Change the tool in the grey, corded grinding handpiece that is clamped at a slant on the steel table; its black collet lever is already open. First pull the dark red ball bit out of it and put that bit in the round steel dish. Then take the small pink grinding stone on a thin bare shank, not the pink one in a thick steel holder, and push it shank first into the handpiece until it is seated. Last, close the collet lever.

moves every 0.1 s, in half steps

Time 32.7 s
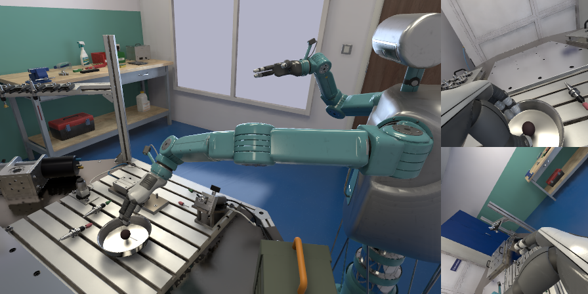C526 R546541496434495425428532562096t515488623i521606624m504606625e638589543 L439628401463593501533512594042t515481624i521425626m504425625e520564383

L509490512
L502500501
L500500500
hold
Lt500504501i499495501m500504498
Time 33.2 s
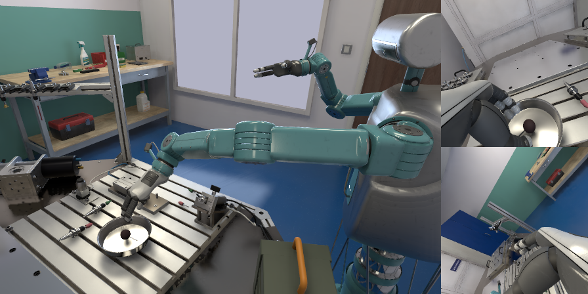C526 R546541496434495425428532562096t515488623i521606624m504606625e638589543 L440628402464593501533511594042t515482624i521425626m504425625e520563383

Lt500513502i498485501m500517488
Lt500522501i496476500m501530468
Lt500525499i495477498m502526458
Lt500519497i496484496m502515466
Lm501504483
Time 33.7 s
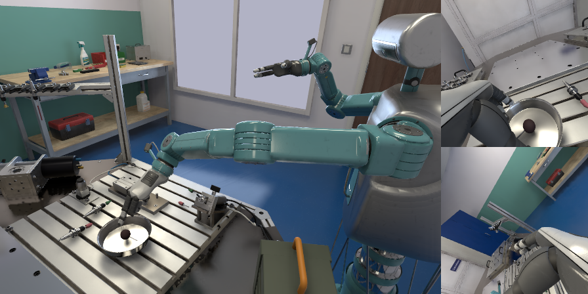C526 R546541496434495425428532562096t515488623i521606624m504606625e638589543 L440628402464593501533511594068t515510624i516398625m506456581e520563383

Lm501502493
Lm500500495
hold
hold
hold
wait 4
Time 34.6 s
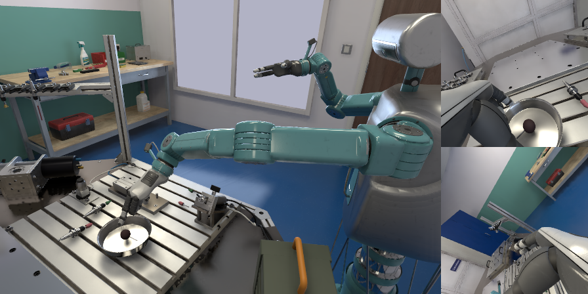C526 R546541496434495425428532562096t515488623i521606624m504606625e638589543 L440628402464593501533511594070t515512623i515398625m506457575e520563383

L511504510499502496500t500490501i500505500
L522510522498504493500t500484501i500510500
L534514535500506489500t500485498i500510500
L541518540498508487500t500488493
L544518543498510487500t501488485i500507491
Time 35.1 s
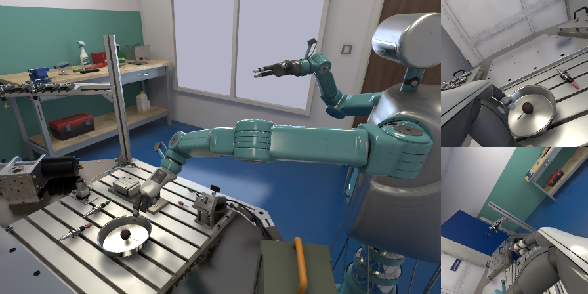C526 R546541496434495425428532562096t515488623i521606624m504606625e638589543 L448631409472596502539510592045t515493620i515410625m506457575e521563384

L544518543498510487500t501489485i500511483
L544518543499508485500t501489489i501510483
L544520543497508484500t501488495i501509489
L546520546496508486500t500492498i501510497
L544518545498508487500i501507499
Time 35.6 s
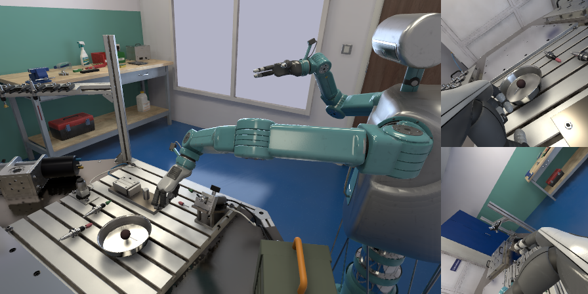C526 R546541496434495425428532562096t515488623i521606624m504606625e638589543 L460636421484599501547506588019t517477607i517428608m506457575e521563389

L544518543498508487500t500500499i501505500
L544520543499510485500t500501500i500504500
L544520545499510485500i500503500
L542518542498508487500t501497500
L536516536498506489500t500499500m500500499
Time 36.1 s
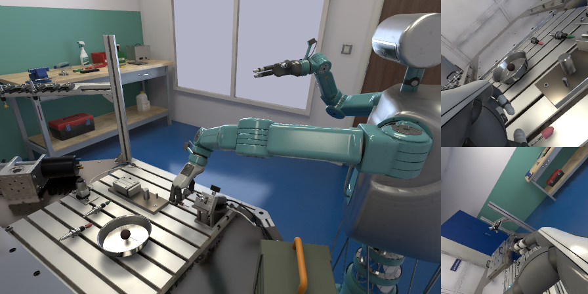C526 R546541496434495425428532562096t515488623i521606624m504606625e638589543 L472641432497600501554501584016t517476606i517433608m506457575e523566395

L529512527499506491500t501496499i501505498m500500498
L516506516t500499500i500501500m500499500
Lt500497499i500503499m500500499
Lt500499501i499498501m500500501
hold
L497504501i500498501
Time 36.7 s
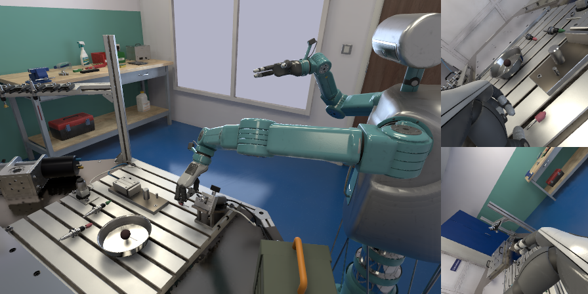C526 R546541496434495425428532562096t515488623i521606624m504606625e638589543 L475642435499600500556500583013t517473607i517434608m506457574e524567398

L486514510500492500500i500499500
L473526518498486499500
L472532520500486500500
L480532514500490500500
L489526507e550550564
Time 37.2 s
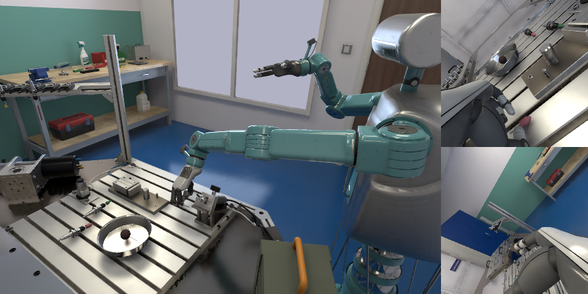C526 R545541496434495425428532562096t515488623i521606624m504606625e638589543 L470648438501600500548500588013t517473607i517433608m506457574e532577412

L497522503e548544551
L499516502e530528530
L503512499e506508502
L499504497e491496488
Le493494491
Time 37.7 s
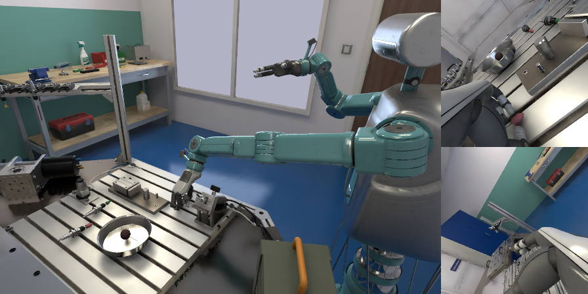C526 R546541496434495425428532562096t515488623i521606624m504606625e638588543 L469652438500600500548500588013t517473607i517433608m506457574e537583418

L500500500
hold
hold
hold
L497502501500504500500t500497499i500503500
L497504503500508500500t500495499i500505500
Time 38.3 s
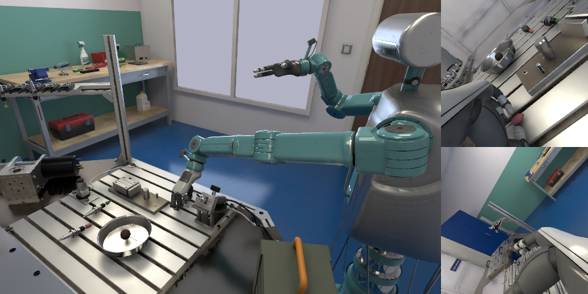C526 R546541496434495425428532562096t515488623i521606624m504606625e638589543 L469652438500600500548500587013t517473607i517433608m506457574e537582417

hold
Li500505500
Li500505500
Lt500499500
Lt501498500i500499500
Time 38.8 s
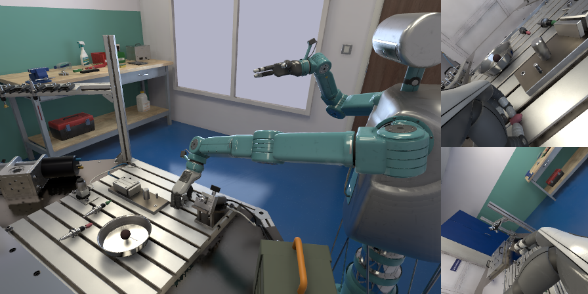C526 R546541496434495425428532562096t515488623i521606624m504606625e638589543 L469653439500600500551500586004t517468606i518441607m506457574e535582416

Lt501497500
Lt500497500
Lt500497501i500499501
Lt500497501
Lt500499500
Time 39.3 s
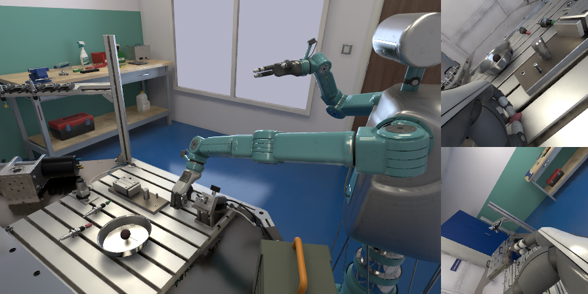C526 R546541496434495425428532562096t515488623i521606624m504606625e638589543 L469652439500600500551500586001t518464607i518439607m506457574e535582416

Lt500499498i500502499m500500499
Lt501496496i501506497m500500497
Lt501493496i501508496
L500494500m500500497
L498484499i501507497m500500497
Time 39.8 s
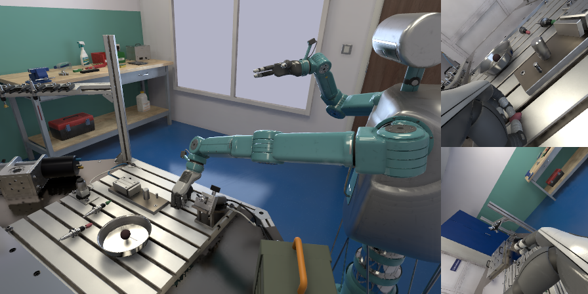C526 R546541496434495425428532562096t515488623i521606624m504606625e638589543 L469652439500600500551500586000t518463605i518441606m506457571e535581415

L498466499504490501500m500500497
L501452498509480503500t500493497m500500497
L501444490511472504500i501507497m500500497
L500446477513466505500m500500497
L500454464513464505500
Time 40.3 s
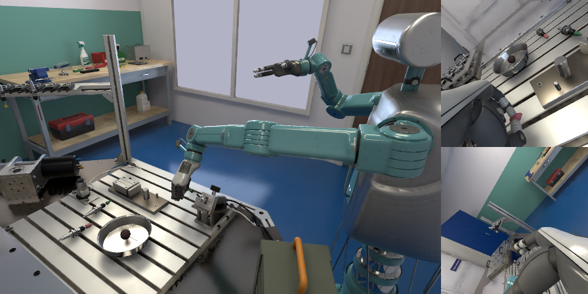C526 R546541496434495425428532562096t515488623i521606624m504606625e638589543 L469641437496600507534495594000t517462605i518441607m506457567e528571407

L498460453513464505500t501493496i501508496m500500497
L498464446514464503500
L499464442516464503500
L500466441515464505500m500499499
L499466442513462505500
